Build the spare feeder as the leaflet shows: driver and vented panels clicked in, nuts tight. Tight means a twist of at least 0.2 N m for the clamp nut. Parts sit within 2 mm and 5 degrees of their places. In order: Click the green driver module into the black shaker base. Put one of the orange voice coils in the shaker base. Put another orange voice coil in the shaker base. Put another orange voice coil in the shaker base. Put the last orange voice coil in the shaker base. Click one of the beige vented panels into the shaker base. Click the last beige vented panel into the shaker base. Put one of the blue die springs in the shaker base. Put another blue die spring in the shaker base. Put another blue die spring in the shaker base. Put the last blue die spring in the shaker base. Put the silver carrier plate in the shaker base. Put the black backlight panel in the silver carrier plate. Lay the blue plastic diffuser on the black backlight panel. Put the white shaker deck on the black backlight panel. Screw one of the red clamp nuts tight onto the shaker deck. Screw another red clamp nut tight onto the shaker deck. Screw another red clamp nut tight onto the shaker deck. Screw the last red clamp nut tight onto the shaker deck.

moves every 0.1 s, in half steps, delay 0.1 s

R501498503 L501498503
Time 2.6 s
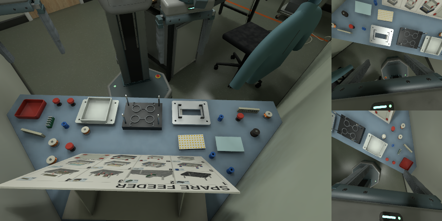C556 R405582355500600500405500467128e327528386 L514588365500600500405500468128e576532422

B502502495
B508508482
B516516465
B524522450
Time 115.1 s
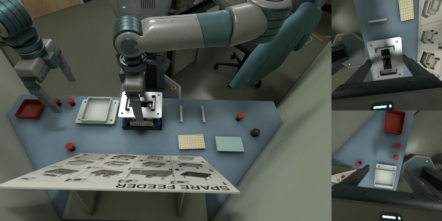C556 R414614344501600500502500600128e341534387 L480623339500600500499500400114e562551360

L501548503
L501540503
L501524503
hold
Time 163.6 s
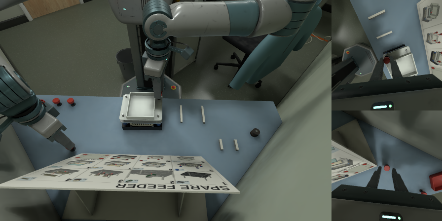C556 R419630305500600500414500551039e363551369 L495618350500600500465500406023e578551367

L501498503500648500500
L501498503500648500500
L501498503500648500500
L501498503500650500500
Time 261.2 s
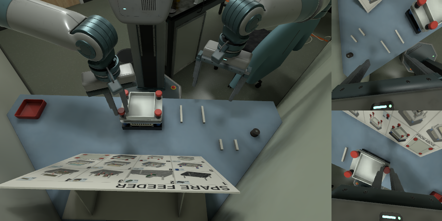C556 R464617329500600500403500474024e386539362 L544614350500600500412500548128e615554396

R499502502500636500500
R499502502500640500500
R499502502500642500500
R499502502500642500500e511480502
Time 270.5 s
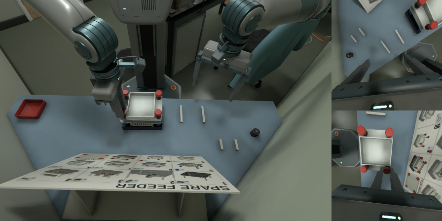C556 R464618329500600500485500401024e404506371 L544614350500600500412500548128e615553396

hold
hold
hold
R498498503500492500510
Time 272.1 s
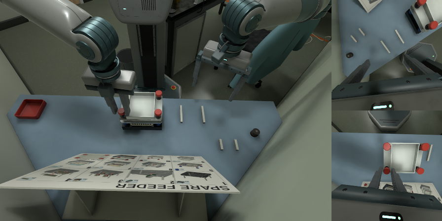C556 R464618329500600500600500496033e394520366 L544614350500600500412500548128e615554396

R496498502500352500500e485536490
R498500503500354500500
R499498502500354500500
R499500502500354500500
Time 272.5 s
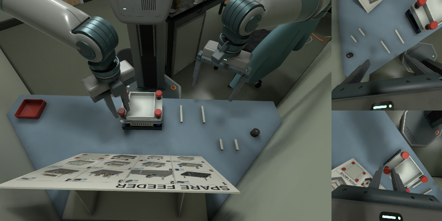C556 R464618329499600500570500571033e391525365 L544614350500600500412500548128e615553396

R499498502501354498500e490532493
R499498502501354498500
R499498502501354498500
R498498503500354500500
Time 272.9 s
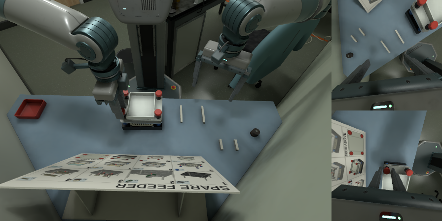C556 R464618329500600500496500600033e389530364 L544614350500600500412500548128e615553396

R498500503498352499500e494530494
R498498503500352500500
R499498502500354500500
R499498502500354500500e498522496
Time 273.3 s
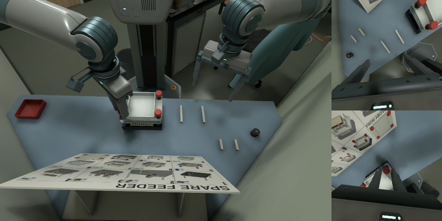C556 R464618329500600500423500564033e387535363 L544614350500600500412500548128e615553396

R497498501500354500500
R497498501500354500500
R496500502500354500500
R498498503500354500500e499518497
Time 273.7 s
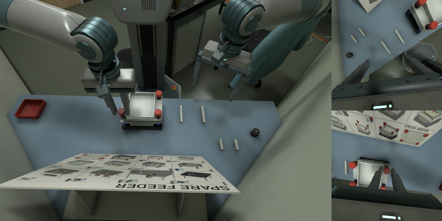C556 R464618329500600500401500488033e387538362 L544614350500600500412500548128e615554396

R498498503500360500467
R499498502500400500500
R499498502500454500500
R499498502500526500500
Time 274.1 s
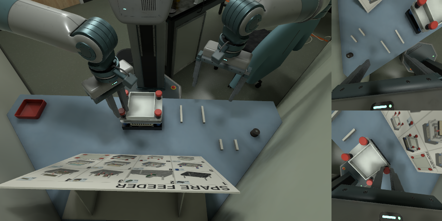C556 R464618329500600500432500427024e386541362 L544614350500600500412500548128e615554396

R499498502500586500500
R499498502500624500500
R499498502500640500500e506482502
R499498502500646500500
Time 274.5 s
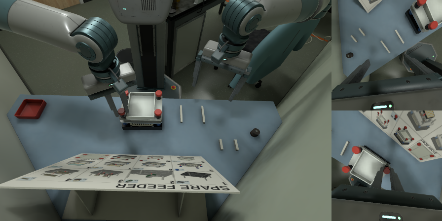C556 R464618329500600500407500463024e386541362 L544614350500600500412500548128e615554396

R499498502500648500500
R497498501500648500500
R497498501500648500500e508478503
R497498501500648500500
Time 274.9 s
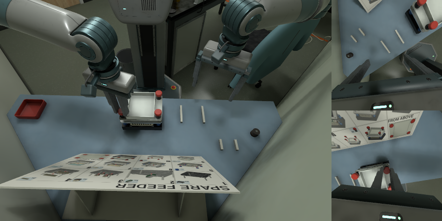C556 R464618329500600500410500544024e387537363 L544614350500600500412500548128e615554396

R497498501500650500500
R496498502500650500500
R496498502500648500500e512474503
R496498502500648500500
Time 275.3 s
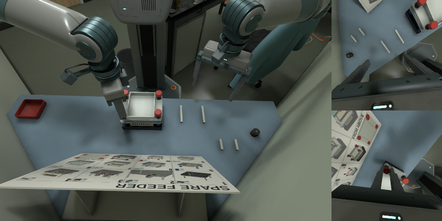C556 R464618329500600500472500596024e388533363 L544614350500600500412500548128e615554396

R496498502502648501500
R496498502502648501500
R498498503502648501500
R498498503502648501500e518472505
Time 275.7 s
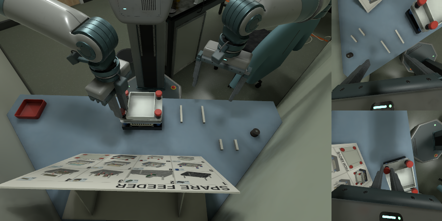C556 R464618329500600500552500585024e389529364 L544614350500600500412500548128e615553396

R498498503500650500500
R498498503500650500500
R498498503500648500500e522468507
R498498503500648500500
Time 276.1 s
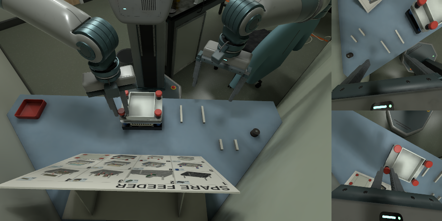C556 R464618329500600500598500518024e392523365 L544614350500600500412500548128e615553396

R498498503500648500500
R498496503500648500500e529462510
R498496503500648500500
R498496503500648500500
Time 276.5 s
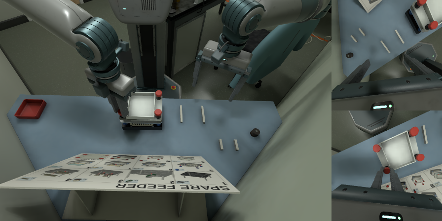C556 R464618329500600500580500439024e395517367 L544614350500600500412500548128e615553396

R498496503500648500500
R498496503500648500500
R498496503500642500500
R498496503500602500500
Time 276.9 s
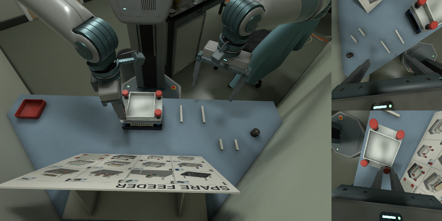C556 R464618329500600500509500400024e400510369 L544614350500600500412500548128e615553396

R499496502500558500500
hold
hold
hold
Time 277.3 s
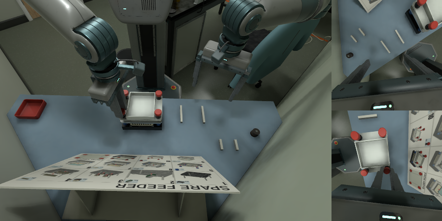C556 R464618329500600500474500403024e404507371 L544614350500600500412500548128e615553396

hold
R499496502500492500510
R499496502500478500509
R498498503500440500500
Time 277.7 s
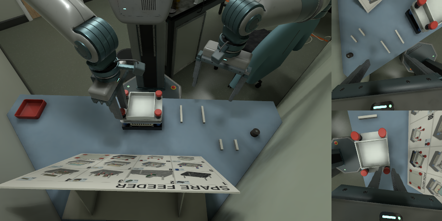C556 R464618329500600500476500403034e404507371 L544614350500600500412500548128e615553396

R498500503500400500500
R498500503500372500500
R496500502500360500500e471544483
R498498503500356500500
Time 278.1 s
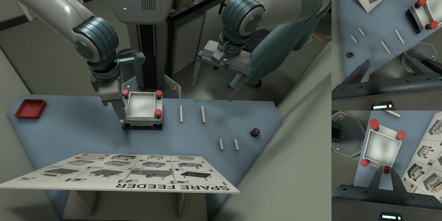C556 R464618329500600500529500404033e400511369 L544614350500600500412500548128e615553396

R499498502500354500500
R499498502500352500500
R497498501500352500500
R497498501500354500500
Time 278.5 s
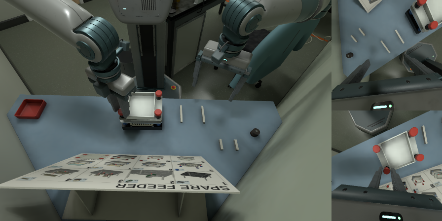C556 R464618329499600500590501457033e396517367 L544614350500600500412500548128e615553396

R497498501501354498500e481540489
R498500503501354498500
R498500503499352497500
R498498503498352499500
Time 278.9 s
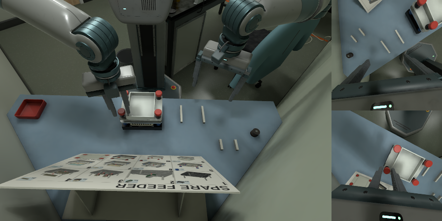C556 R464618329500600501593500537033e392524365 L544614350500600500412500548128e615553396

R499498502498352499500e491532492
R499498502500354500500
R499498502500354500500
R499498502500354500500
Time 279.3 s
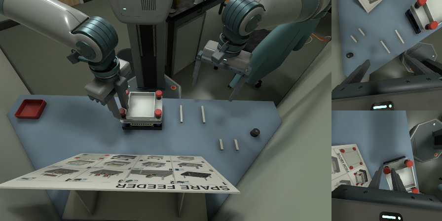C556 R464618329500600500536500593033e389529364 L544614350500600500412500548128e615553396

R497498501500352500500
R498500503500352500500e493526496
R498498503500352500500
R498498503500352500500
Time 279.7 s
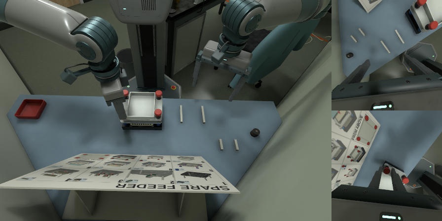C556 R464618329500600500455500589033e388534363 L544614350500600500412500548128e615553396

R499498502500352500500
R499498502500354500500
R499498502500354500500e498522496
R497500501500354500500
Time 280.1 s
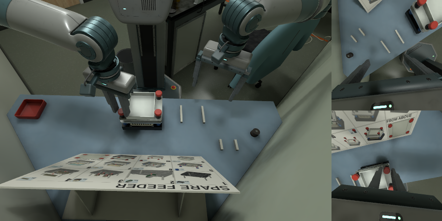C556 R464618329500600500404500527033e387537363 L544614350500600500412500548128e615554396

R499498502500352500500
R498498503500352500500
R498500503500360500467e499518497
R496498502500400500500
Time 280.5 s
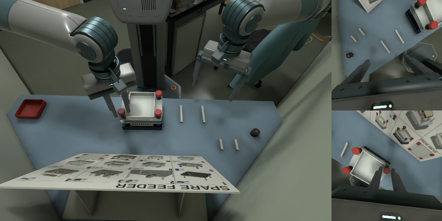C556 R464618329500600500415500448033e386541362 L544614350500600500412500548128e615553396

R499498502500454500500
R499498502500528500500
R499498502500586500500
R499498502500624500500e506484502
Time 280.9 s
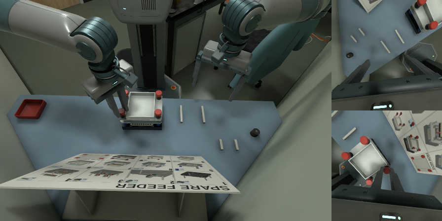C556 R464618329500600500427500432024e386542362 L544614350500600500412500548128e615553396

R499498502500640500500
R499498502500646500500
R499498502500648500500
R497498501500648500500
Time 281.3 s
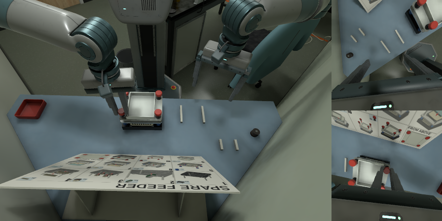C556 R464618329500600500400500502024e386539362 L544614350500600500412500548128e615554396

R497498501500648500500e509482501
R497498501500648500500
R497498501502648501500
R496498502502650501500e513478502
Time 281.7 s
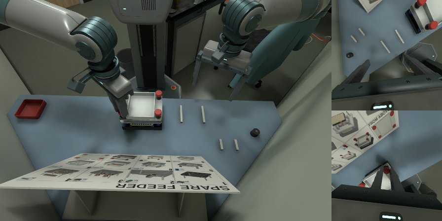C556 R464618329501600500434501575024e387536363 L544614350500600500412500548128e615553396

R496498502502650501500
R496498502502648501500
R496498502502648501500e517472504
R496498502502648501500
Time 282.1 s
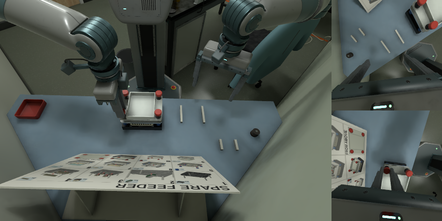C556 R464618329500600500512500599024e388532364 L544614350500600500412500548128e615553396

R498498503502648501500
R498498503502648501500
R498498503500648500500
R498498503500650500500e520468506
